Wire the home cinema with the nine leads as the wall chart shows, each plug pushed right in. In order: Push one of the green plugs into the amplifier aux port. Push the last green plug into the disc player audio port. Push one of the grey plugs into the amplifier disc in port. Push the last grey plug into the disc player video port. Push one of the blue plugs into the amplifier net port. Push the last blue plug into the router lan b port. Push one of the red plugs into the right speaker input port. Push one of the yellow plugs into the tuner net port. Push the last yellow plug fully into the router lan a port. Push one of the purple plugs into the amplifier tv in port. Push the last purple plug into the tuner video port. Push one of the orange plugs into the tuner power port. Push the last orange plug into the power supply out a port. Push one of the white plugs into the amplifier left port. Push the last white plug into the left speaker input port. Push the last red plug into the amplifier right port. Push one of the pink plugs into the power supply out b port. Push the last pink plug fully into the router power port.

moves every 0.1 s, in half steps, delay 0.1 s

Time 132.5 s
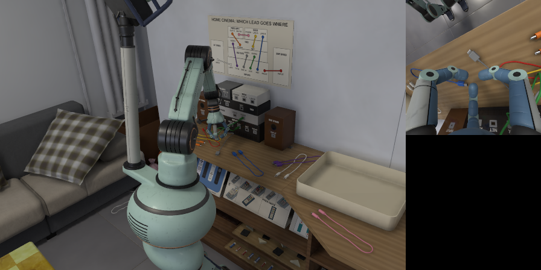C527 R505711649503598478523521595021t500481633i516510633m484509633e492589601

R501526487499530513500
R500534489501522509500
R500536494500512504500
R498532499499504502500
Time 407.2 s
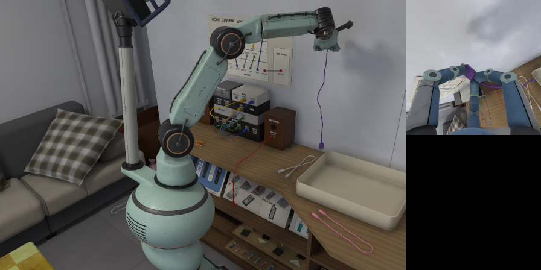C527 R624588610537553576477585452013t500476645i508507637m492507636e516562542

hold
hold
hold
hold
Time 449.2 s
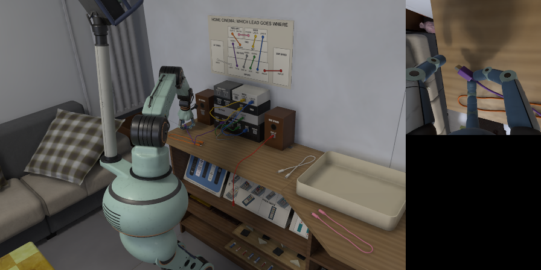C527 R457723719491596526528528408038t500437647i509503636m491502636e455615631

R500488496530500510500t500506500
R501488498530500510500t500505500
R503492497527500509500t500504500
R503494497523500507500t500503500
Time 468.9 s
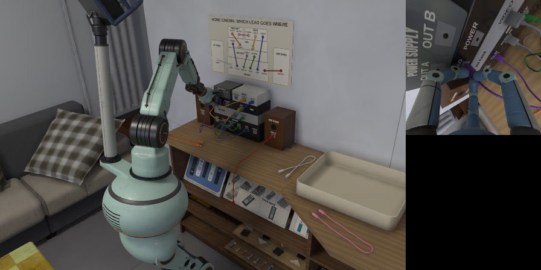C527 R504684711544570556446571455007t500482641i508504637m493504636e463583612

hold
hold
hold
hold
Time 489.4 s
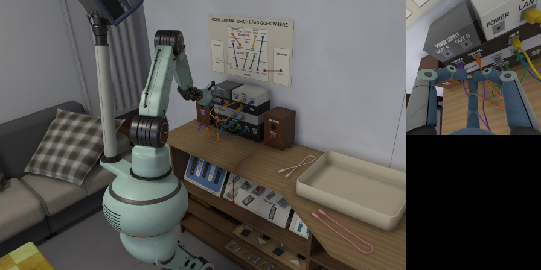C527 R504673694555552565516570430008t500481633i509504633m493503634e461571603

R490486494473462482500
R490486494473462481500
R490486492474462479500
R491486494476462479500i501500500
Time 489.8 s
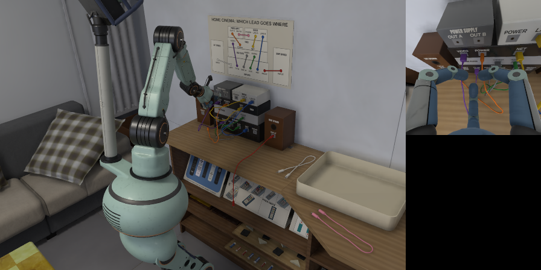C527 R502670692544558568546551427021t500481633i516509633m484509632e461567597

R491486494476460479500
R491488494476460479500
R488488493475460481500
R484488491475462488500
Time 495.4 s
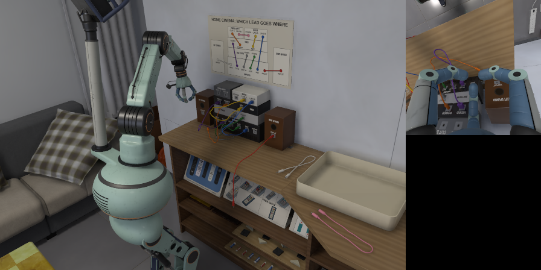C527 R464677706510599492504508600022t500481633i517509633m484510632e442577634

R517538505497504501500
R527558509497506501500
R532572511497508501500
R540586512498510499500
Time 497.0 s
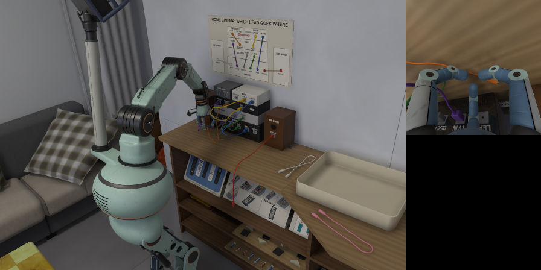C527 R489722709509599488517510598022t500481633i517509633m484510632e458611650

R500500500
R500502500
R504512500
R506522500
R506526502
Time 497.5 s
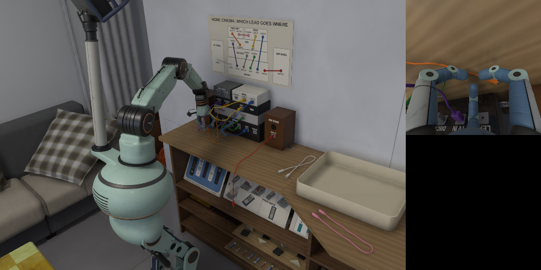C527 R489723709509599488517510598022t500481633i517509633m484510632e458612650

R502526501
R502522501
R500516500
R500508500
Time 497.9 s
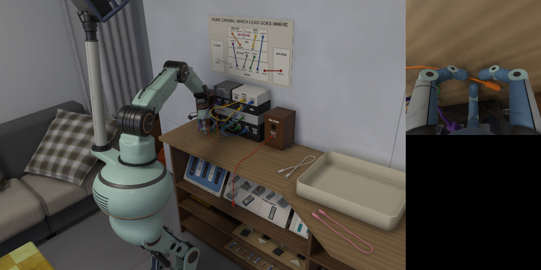C527 R490729709509599488517510598022t500481633i517509633m484510632e459617651

hold
hold
Ri493496502m507496502
hold
Ri493496501m507496501
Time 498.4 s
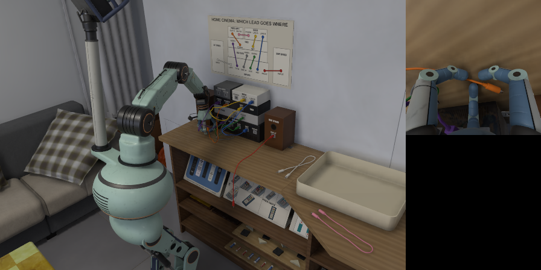C527 R490730709509599488517510598017t500481633i513507633m486508634e459617651

Ri493497501m509495498
Ri492497501m509494497
Ri492497501m509494496
Ri491497499m511494494
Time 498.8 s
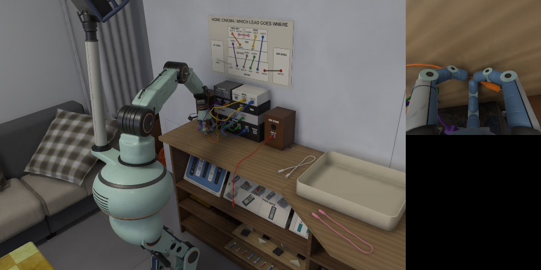C527 R490729709509599488517510598007t500481633i507503635m492503635e459617651

Ri491498497m512495493
hold
Rm513496491
Rm513496491
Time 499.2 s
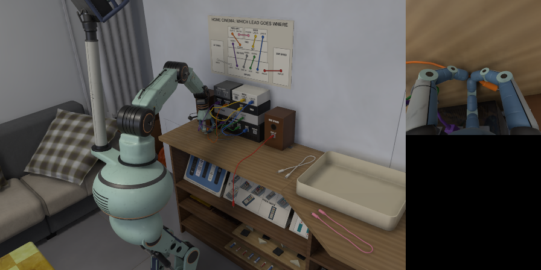C527 R490729710509599489517510598005t500481633i506500636m492501636e459617651

hold
R499504497m513496491
R490504498500494500500
R477502497500486500500
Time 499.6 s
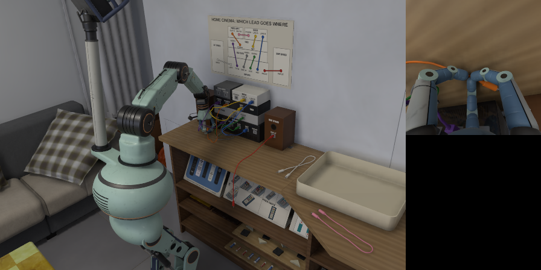C527 R490729709509599489516510598005t500481633i505500636m493500636e459616651

R461502495498478499500
R452502496498472499500i491500497
R450502497500468500500m514497491
R451502499499468502500i491499497
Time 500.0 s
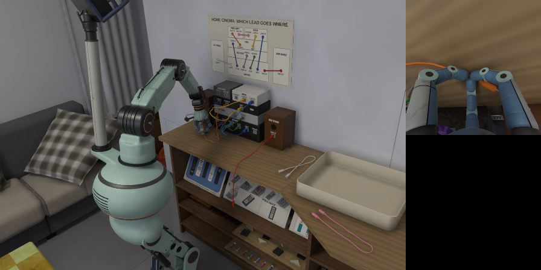C527 R481729709511599490499510599005t500481633i505499636m492499636e454611651

R454502501499468502500
R456504502500468500500
R462504502500472500500
R468504504500474500500
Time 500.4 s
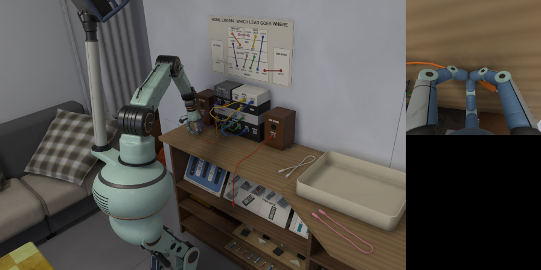C527 R472729709513599493475510596005t500481633i504498636m492498636e449608652

R477504504500480500500
R482502501498486499500
R490502503
R497504501500498500500
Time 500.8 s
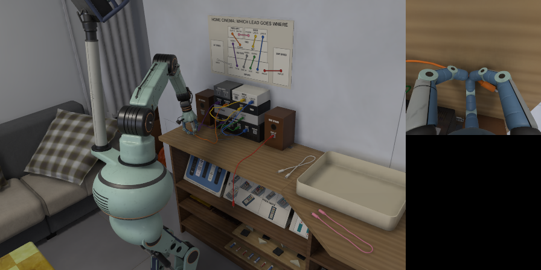C527 R468729710514599494463511592005t500481633i505498636m492498636e447607652

R500504500m515498490
hold
Rt500504500i504506497m502506495
Rt500500501i516514495m490515495
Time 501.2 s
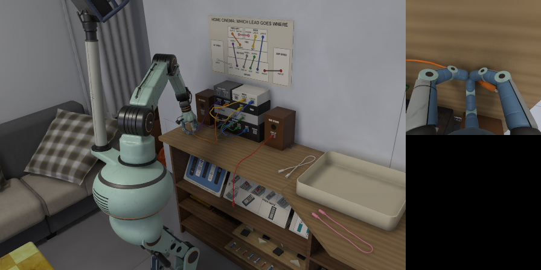C527 R467729710514599494462510592005t500481633i505498636m492498636e446607652

Rt500499500i518515495m488516495
Ri514512496m488512497
R502496501i503503500m496502501
R502484501i497498502m501497502
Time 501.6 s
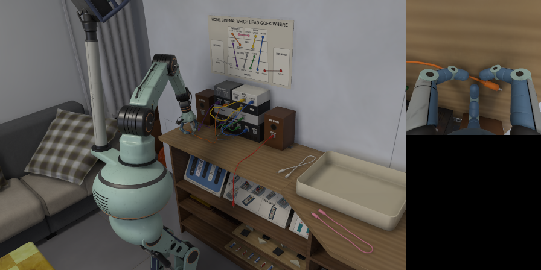C527 R467730710514599494463511592026t500481633i520512630m482513630e447607652

R500470500502504501500
R500468500503516503500i497498501
R500472500507530505500
R502480501509540506500
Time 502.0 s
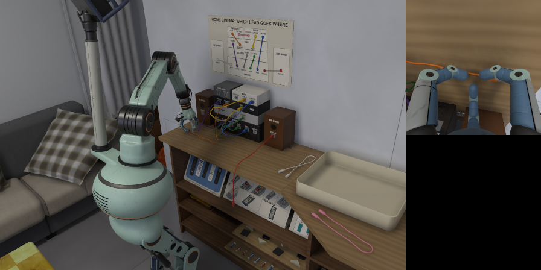C527 R467725710513599495467509594023t500481633i518510632m483510632e447603651

R499482502509546506500
R499486502509548506500
R499488502509548506500
R499490502510550508500
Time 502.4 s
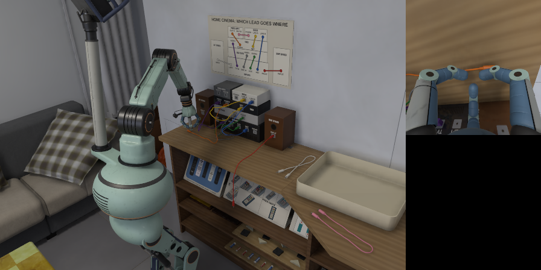C527 R467721710508600498499502600023t500481633i517510632m483510632e448600649

R499492502510548508500
R500494500508548507500
R498494499505548509500
R499492502507550509500
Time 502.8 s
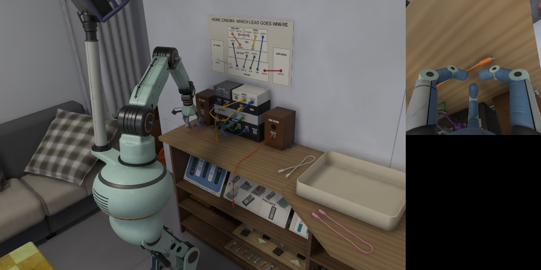C527 R467719711503600503535496593023t500481633i517510632m483510632e450597647

R499492502507550509500
R499494502505548509500
R499494502505548509500
R499494502504548510500
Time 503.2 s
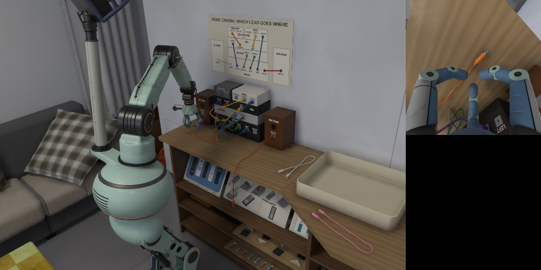C527 R466717711497600508571496570023t500481633i517510632m483510632e451595645

R500492500504550510500
R500492500504550510500
R499494502503548510500
R497494501502548512500
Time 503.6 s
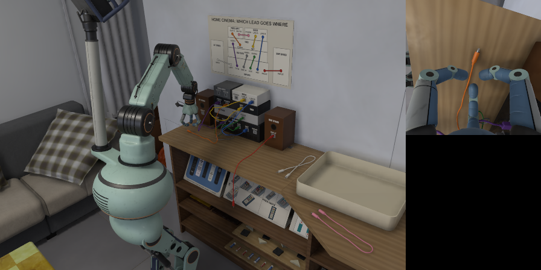C527 R466716712494599513592501539023t500481633i517510632m483510632e452593643

R497494501504548512500
R500494500502548512500
R500494500502548512500
R499492502502548512500
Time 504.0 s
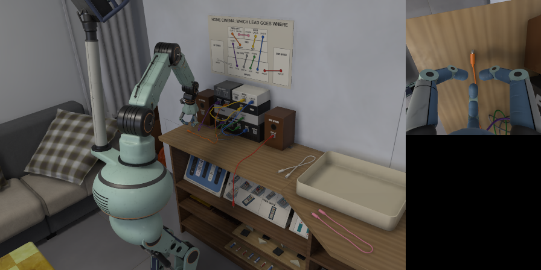C527 R466714712491598517600509503023t500481633i517510632m483510632e453591642

R499492502501550513500
R498494499501548513500
R497494501501548513500
R499494502501548513500
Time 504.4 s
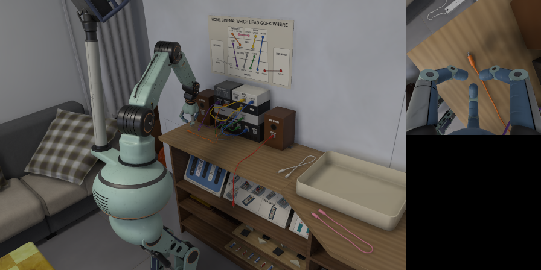C527 R465713712489597521594517472023t500481633i517510632m483510632e453590641

R499494502501548513500
R499496502500548515500
R499498502498548514500
R497500501498546514500
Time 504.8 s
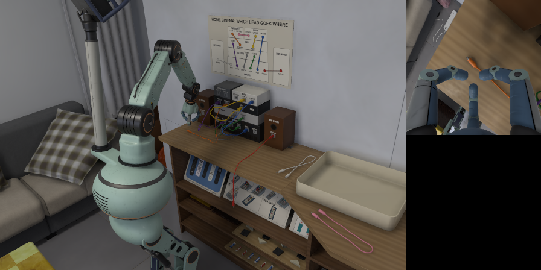C527 R465712713487596526576527440023t500481633i517510632m483510632e454588640

R497502501499542513500
R500506500500538511500
R500512500500534511500
R499522502501526509500
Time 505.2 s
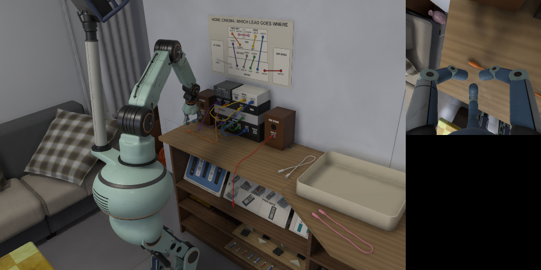C527 R465712713487595530549532419023t500481633i517510632m483510632e454588639

R497530501500520506500
R498532499
R500528500500504500500
R500518500
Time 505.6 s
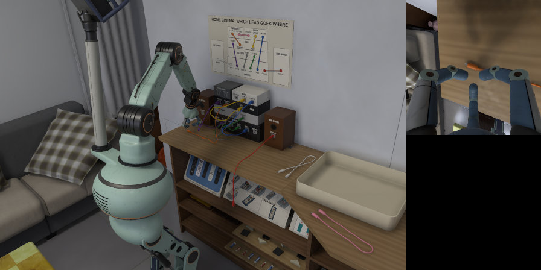C527 R464718713487594532535534413023t500481633i517510632m483510632e455592641

hold
hold
hold
Rt500480507
Rt500477509
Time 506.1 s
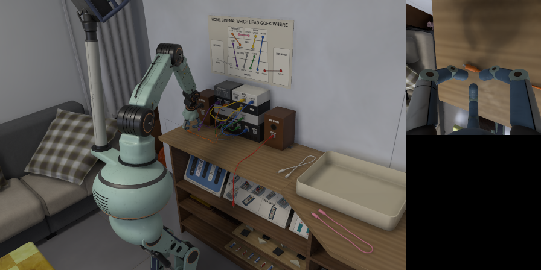C527 R464720713488594532535534413023t500481633i517510632m483510632e455593642

Rt500477507
Rt500486503
Rt500492501
hold
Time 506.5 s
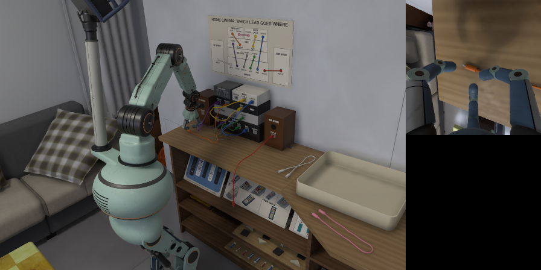C527 R464720713488594532535534413041t500453642i517510632m483510632e455593642

Rt500499500
Rt500501499
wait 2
R499504502500492500500t500501499
R498508504500482500500
